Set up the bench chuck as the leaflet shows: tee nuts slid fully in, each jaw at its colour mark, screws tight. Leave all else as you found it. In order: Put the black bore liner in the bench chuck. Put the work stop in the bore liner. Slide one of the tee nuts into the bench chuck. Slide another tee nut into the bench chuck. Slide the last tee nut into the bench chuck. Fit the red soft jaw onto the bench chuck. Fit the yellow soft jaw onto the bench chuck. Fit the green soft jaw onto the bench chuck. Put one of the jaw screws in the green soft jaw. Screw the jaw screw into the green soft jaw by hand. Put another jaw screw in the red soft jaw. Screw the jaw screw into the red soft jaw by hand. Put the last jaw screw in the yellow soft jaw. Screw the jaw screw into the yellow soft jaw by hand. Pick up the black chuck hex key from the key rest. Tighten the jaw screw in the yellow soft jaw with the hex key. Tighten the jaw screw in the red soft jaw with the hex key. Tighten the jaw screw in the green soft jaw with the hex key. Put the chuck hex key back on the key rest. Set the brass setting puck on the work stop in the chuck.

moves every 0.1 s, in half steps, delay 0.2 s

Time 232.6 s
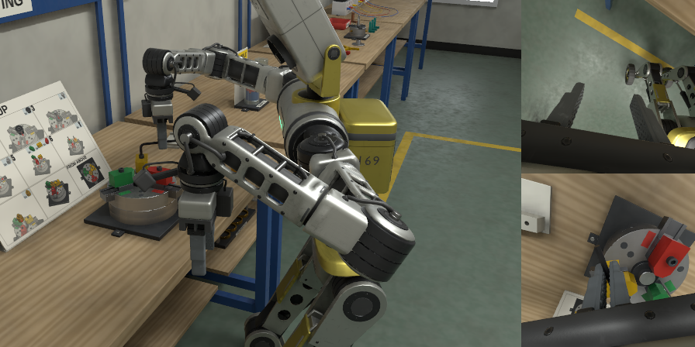C526 R438650588499600502522502402006e468611651 L476635440500600500510500599061e537611417

R502502472496530499500
R499502473497526501500
R500502476497518501500
hold
hold
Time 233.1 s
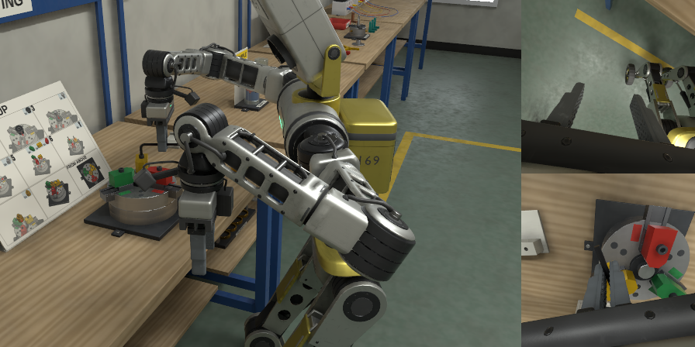C526 R439650585500600502495502400006e466610648 L476634440500600500510500599061e537611417

hold
R498502482497508501500
R498502477497512501500
R497502479496510499500
hold
hold
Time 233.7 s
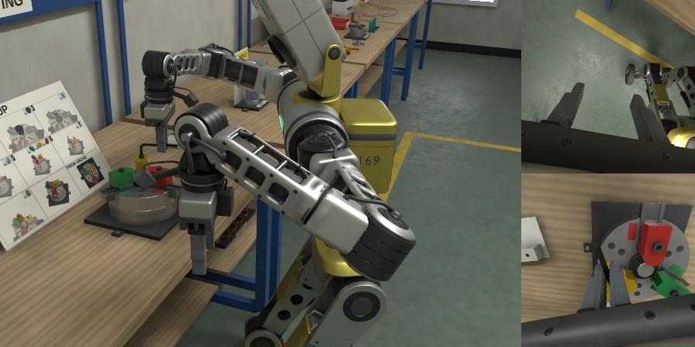C526 R439650584500600502488502401006e465610647 L476634440500600500510500599061e537611417

R496502481497508501500
R496502478497512501500
R496502478496510502500
hold
hold
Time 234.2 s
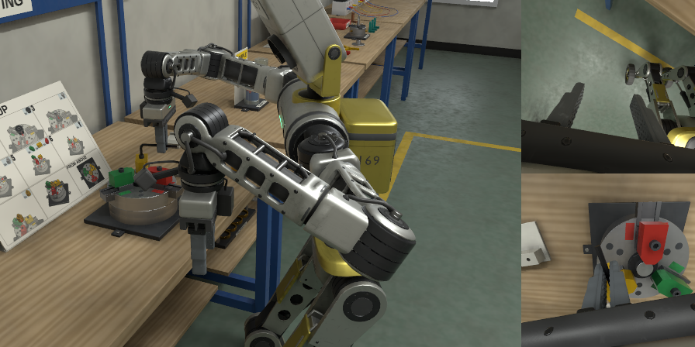C526 R439650583501600502483502401006e464610647 L476634440500600500510500599061e537611417

R495502479496508502500
R496502478496514502500
R495502479
hold
hold
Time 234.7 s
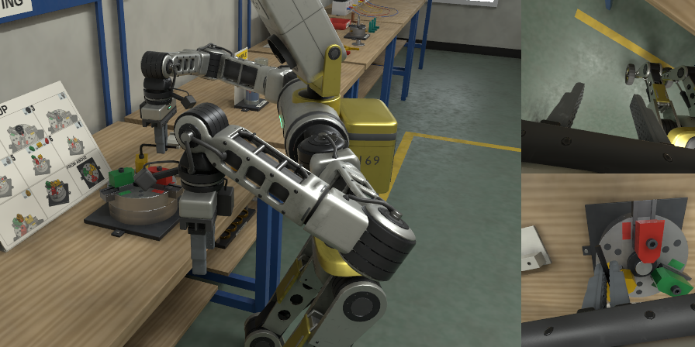C526 R438650582500600502478502403006e464610646 L476634440500600500510500599061e537611417

R495502479497508501500
R493502478497512501500
hold
hold
R496502485493492503500
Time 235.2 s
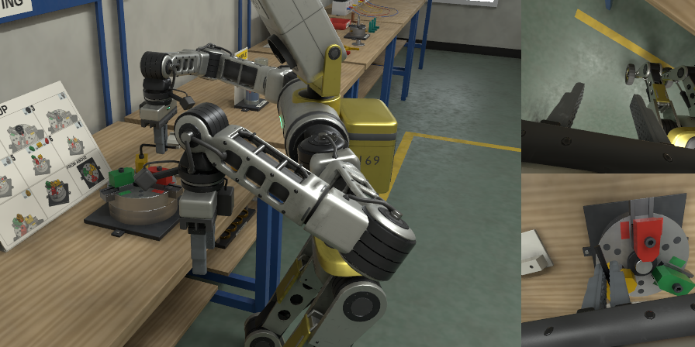C526 R438650582501600503473503404007e463609645 L476634440500600500510500599061e537611417

R497502493494480501500
R499500502496476502500
R500498507497476501500
R500492507499482502500
R499484504500488500500
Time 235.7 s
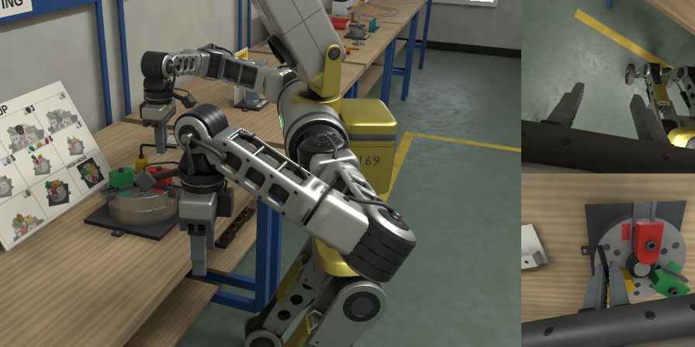C526 R438650582500600501484501401005e465610647 L476635440500600500510500599061e537611417

R498478499501478498500e499480497
R496480495501462496500e499470494
R496486492500442493500e495476489
R497492491502428489500e491476482
R496496492504424491500e490472479
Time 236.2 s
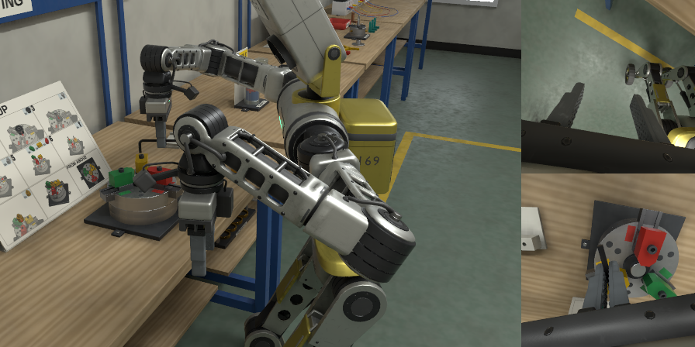C526 R438646583501600501506501400005e465606647 L476635440500600500510500599061e537611417

R496496492506422492500e491468477
R494496494506422492500e492466476
R494494494507422493500e492468473
R494494494509420494500e493466474
R492496494509420494500e493472474
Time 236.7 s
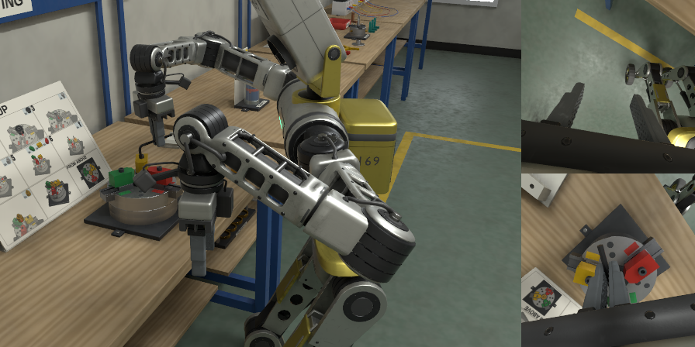C526 R437644581508599508569501428005e463599641 L476635440500600500510500599061e537611417

R490496493509422497500e498468474
R490496493510422499500e497476479
R490494493510422499500e496490485
R490496493510422499500e496496488
R488498492511426502500
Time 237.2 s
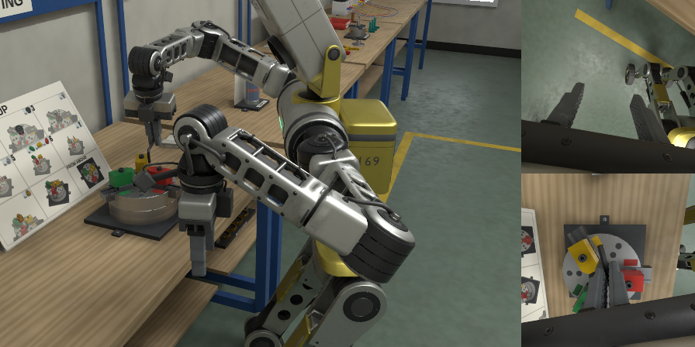C526 R435643579501598521600501493005e461591634 L476635440500600500510500599061e537611417

R489498491509436504500
R494506494505458503500
R497512498502480501500
hold
R500504500
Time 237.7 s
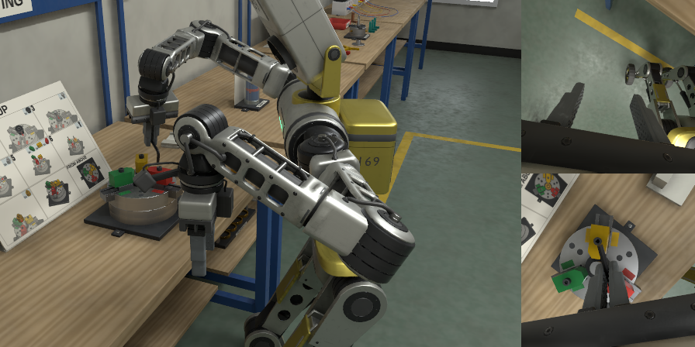C526 R432643577485596525586500551005e461591633 L476635440500600500510500599061e537612417

R502502501500500500500
R502500501
R500500500
R498502499500496500500
R497504501498494499500
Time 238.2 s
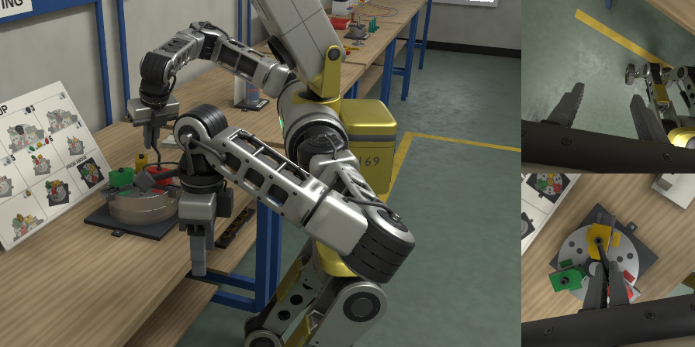C526 R432644577484596525585500553005e460591633 L476635440500600500510500599061e537612417

R498504499498492499500
R498504496500492500500
R499504494500492500500
R501504496
R501506498498496496500
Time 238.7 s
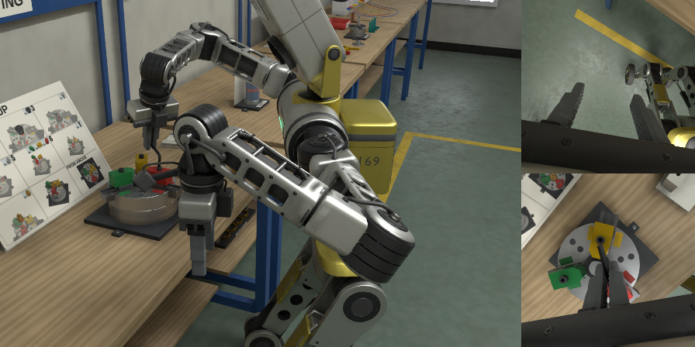C526 R432645577483596523582500558005e460592633 L476635440500600500510500599061e537612417

R500508500493496493500
R496514502483496486500
R495518504476496482500
R497520505475500481500
R499518504478504483500
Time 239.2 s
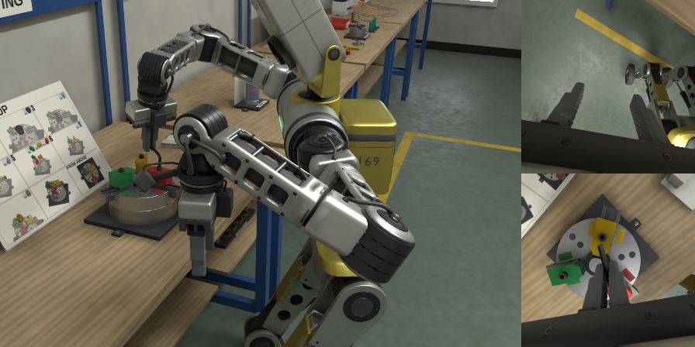C526 R431646576488598516579500561005e461594636 L476635440500600500510500599061e537612417

R504514505486514488500
R508510506493522496500
R511506505498522499500
R509504504500518500500
R504504501501506498500
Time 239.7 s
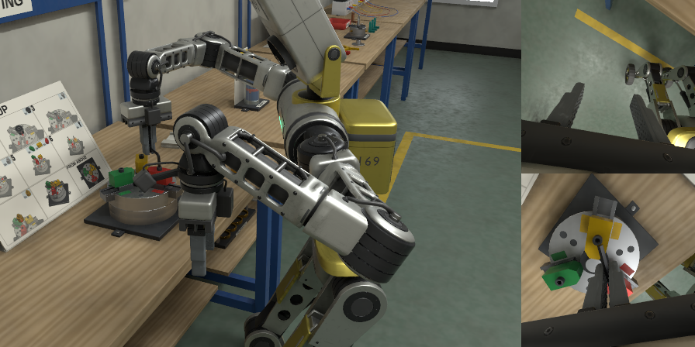C526 R431649578500600499584501554005e463600643 L476635440500600500510500599061e537612417

R498502499501496498500
R500502500500498500500
R504502501500508500500
R511500505500526500500
R519500508500540500500e511490512
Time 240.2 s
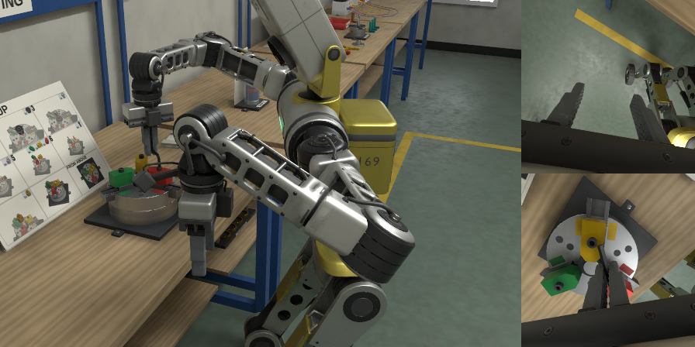C526 R432650578500600500587500549005e464600643 L476635440500600500510500599061e537612417

R524500507500550500500
R527500506498556499500
R528500502498556499500
R529500500499556497500
R528500497499556497500
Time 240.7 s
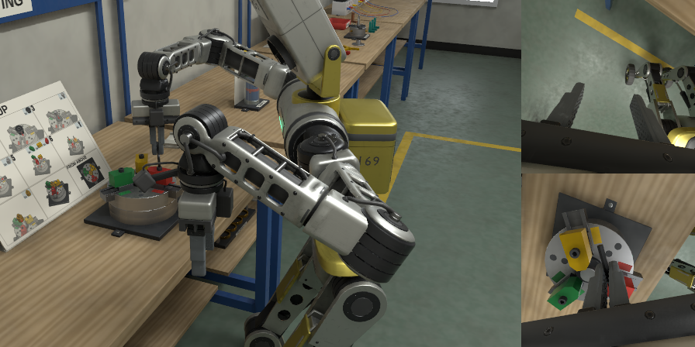C526 R437650580499600500599501514005e466599646 L476635440500600500510500599061e537611417

R528500495498558499500
R527500492498558499500e506486502
R527500489498556499500
R524500485500556500500
R523500484500558500500
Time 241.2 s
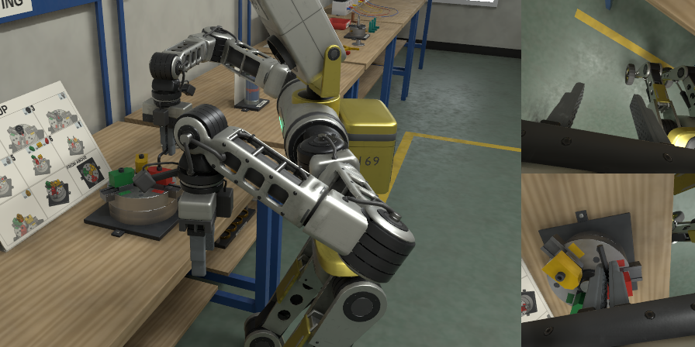C526 R444650579500600500593500463005e468596647 L476635440500600500510500599061e537611417

R522502481498558499500
R519502479498558499500
R517502478497558501500
R514502476497558501500e495482482
R513502473498560499500
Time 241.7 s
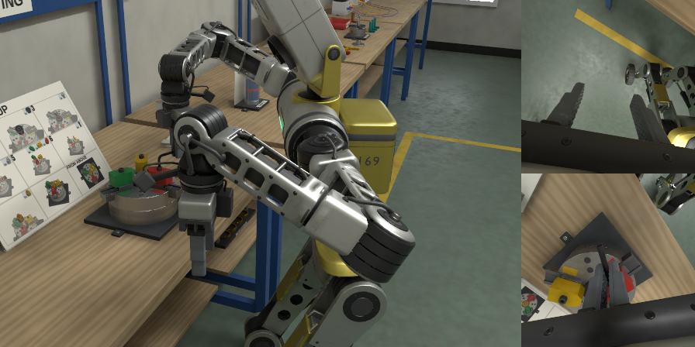C526 R449650575500600501562501422005e467593645 L476635440500600500510500599061e537611417

R510502471498560499500
R507502471500558500500
R504502469500560500500
R501502469498558499500
R497502469497556501500
